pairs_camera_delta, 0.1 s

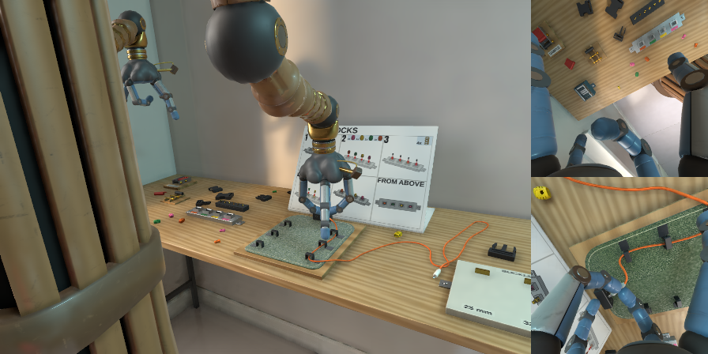R 169 102 915, 10 94 32, -98 3 21, 0, tips 0 -9 163, 140 0 161, 0 11 163, -68 0 183. L -393 -201 1106, 8 96 27, 93 2 -36, 195, tips 0 110 179, 144 0 159, 0 -110 179, 26 0 114. Base. Camera 419, -8 -96 -27

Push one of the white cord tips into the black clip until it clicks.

R: position x=+1 y=-1 z=+1 rotation rx=+0.4 ry=+5.3 rz=+1.5 grip=-1 thumb thumb_x=+0 thumb_y=+1 thumb_z=-1 index index_x=+0 index_y=+0 index_z=+0 middle middle_x=+0 middle_y=-2 middle_z=-1 ring ring_x=+0 ring_y=+0 ring_z=+0 | L: position x=+0 y=+0 z=+0 rotation rx=+0.0 ry=+0.0 rz=+0.0 thumb thumb_x=+0 thumb_y=+0 thumb_z=+0 index index_x=+2 index_y=+0 index_z=-1 ring ring_x=+0 ring_y=+0 ring_z=+0 | base forward=+0 left=+0 turn_left=+0.0
